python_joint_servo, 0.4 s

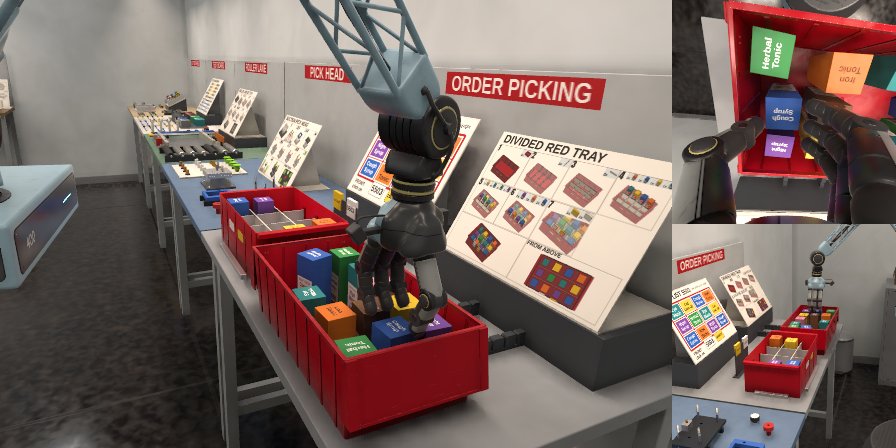R joints 46 48 46 110 -47 44 -75, 668 -120 156, 0 3 -100, -20 98 3, 53, tips 0 -39 176, 30 37 178, 0 37 178, -30 37 178. Torso joints 629. Base. Camera 380 -726 508, 27 91 -31, 96 -28 2
arm.servo_j([0.809, 0.834, 0.800, 1.919, -0.821, 0.766, -1.315])
arm.gripper.move(0.053)
arm.move_thumb(0.000, -0.039, 0.176)
arm.move_index(0.030, 0.037, 0.178)
arm.move_middle(0.000, 0.037, 0.178)
arm.move_ring(-0.030, 0.037, 0.178)
torso.move(0.629)
base.move(0.000, 0.000, 0.000)

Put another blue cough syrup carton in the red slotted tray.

arm.servo_j([0.786, 0.862, 0.765, 1.919, -0.850, 0.731, -1.295])
arm.move_thumb(0.000, -0.040, 0.176)
arm.move_middle(0.000, 0.038, 0.178)
